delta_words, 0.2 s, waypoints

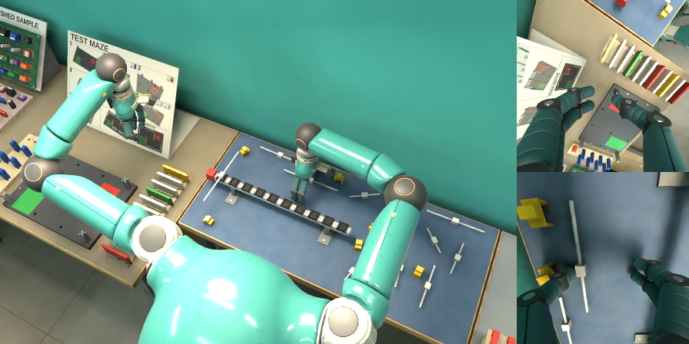R 75 1241 812, 0 100 0, -45 0 -89, 81, tips 0 -49 145, 12 49 147, -12 48 146. L -394 1043 880, 0 100 0, -2 0 -100, 24, tips 0 21 145, 12 -20 147, -12 -20 147. Base. Camera 1262, -4 82 57, 100 5 0

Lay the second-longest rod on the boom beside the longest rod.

R down 1 close 6t500503500i500495500m500495500 L right 0 close 1t500500500i500500500m500500500 B500500500
